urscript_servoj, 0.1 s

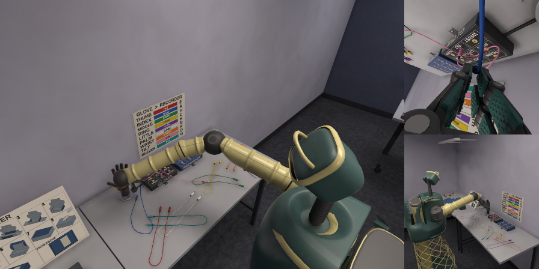R joints 102 -10 56 60 -103 -97 -53, 914 104 167, 38 -69 -62, 87 49 -1, 11. Torso joints 655. Base. Camera -9 565 1152, 58 -58 -58, -70 -72 3
servoj([1.7735, -0.1664, 0.9759, 1.0440, -1.7940, -1.6933, -0.9333])
rq_move(231)
set_torso([0.655])
set_base([0.000, 0.000, 0.0000])

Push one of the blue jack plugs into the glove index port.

servoj([1.7592, -0.1349, 1.0229, 0.9611, -1.7130, -1.6898, -0.9521])
rq_move(255)
set_base([0.000, 0.000, -0.0004])
